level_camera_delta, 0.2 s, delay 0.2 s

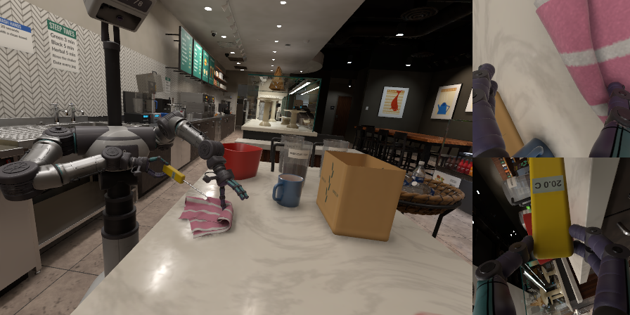R -236 231 748, 95 19 26, -23 96 13, 26, tips 0 -17 96, 8 19 96, -8 20 96. L 13 260 567, 46 75 -48, -51 67 54, 83, tips 0 53 95, 8 -49 96, -8 -49 97. Camera 1176, 2 22 97, 100 -8 0

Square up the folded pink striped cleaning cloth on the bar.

R500500500500500500485t500532479i500466480m500483495 L490481512499500499500t500498502i500500500m500501500
